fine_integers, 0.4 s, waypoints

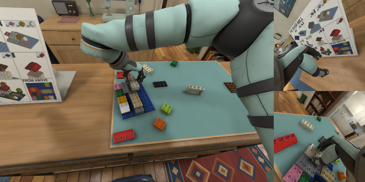R 541 -53 58, 0 0 -100, 20 -98 0, 26, tips 12 20 104, 18 59 105, 3 59 105. L 437 321 151, 0 0 -100, -77 -64 0, 44, tips 12 -11 104, 18 -67 105, 3 -67 105. Base. Head -9 32. Camera 250 -12 348, 63 -13 -77, -14 -99 5
54064,-5257,5789,31257,3129,6,2599,1232,2034,10422,1775,5870,10504,327,5916,10550,43681,32138,15118,28416,-13328,15,4415,1206,-1055,10447,1810,-6746,10537,310,-6714,10508,0,0,0,-1490,5511

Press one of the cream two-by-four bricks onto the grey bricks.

53988,-5363,4959,31256,3125,-7,1038,1532,4934,9322,1675,3970,9904,427,4716,10150,43711,32121,15121,28429,-13335,17,4422,1213,-1063,10449,1807,-6762,10537,313,-6721,10503,2,3,0,-1487,5507
